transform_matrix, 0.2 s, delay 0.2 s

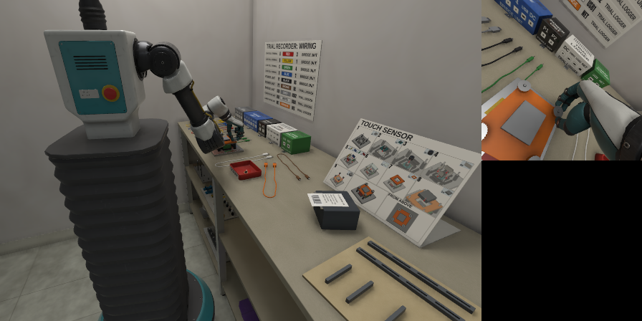R 419 -457 76, 1 1 -100, 33 -94 0, 16, tips 10 29 123, 24 61 125, 6 59 125, -10 42 57, -22 41 51. Base. Camera -891 -301 534, 90 -13 -41, -14 -99 -1
matrix: 0.944 0.330 0.006 0.419 0.330 -0.944 0.007 -0.457 0.008 -0.004 -1.000 0.076; gripper: 0.016; thumb: 0.010 0.029 0.123; index: 0.024 0.061 0.125; middle: 0.006 0.059 0.125; ring: -0.010 0.042 0.057; little: -0.022 0.041 0.051
base: 0.000 0.000 0.000

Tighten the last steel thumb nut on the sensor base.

matrix: 0.915 -0.403 0.000 0.422 -0.403 -0.915 -0.001 -0.455 0.000 0.001 -1.000 0.077; gripper: 0.003; thumb: 0.015 0.033 0.123; index: 0.023 0.058 0.125; middle: 0.006 0.057 0.124; ring: -0.010 0.043 0.056; little: -0.022 0.042 0.051
